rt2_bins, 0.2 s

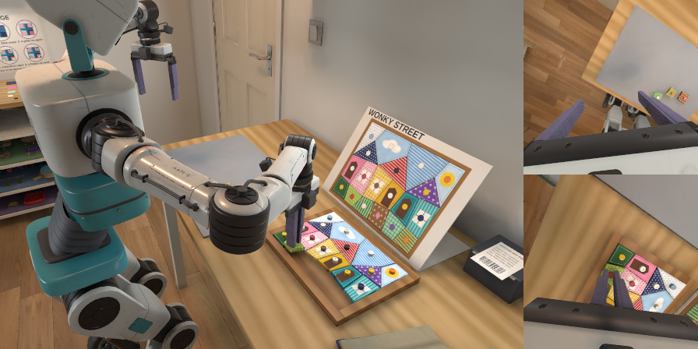R 389 -384 828, 0 0 -100, 97 26 0, 12. L 332 280 1045, 0 0 -100, 50 -87 0, 128. Base. Camera -94 -908 1451, 50 69 -52, 81 -59 0

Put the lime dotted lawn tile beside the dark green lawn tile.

0 128 128 128 128 128 126 255 128 128 128 128 128 128 0 128 128 128
